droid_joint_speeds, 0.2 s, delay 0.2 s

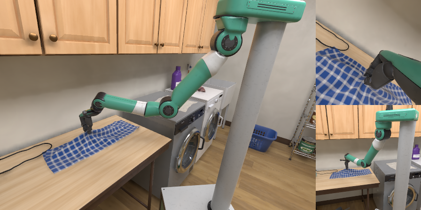R joints 13 28 69 -22 -65 36, 769 -210 838, 0 -2 -100, 71 -71 1, 0, tips 22 45 154, 29 63 155, 9 61 155. Camera 517 780 1393, -17 -92 -35, -99 15 8

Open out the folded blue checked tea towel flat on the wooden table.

[-0.09, -0.16, 0.47, -0.01, -0.32, -0.04, 1.00, 0.000, 0.000, 0.000, 0.000, 0.000, 0.000, 0.000, 0.000, 0.000]
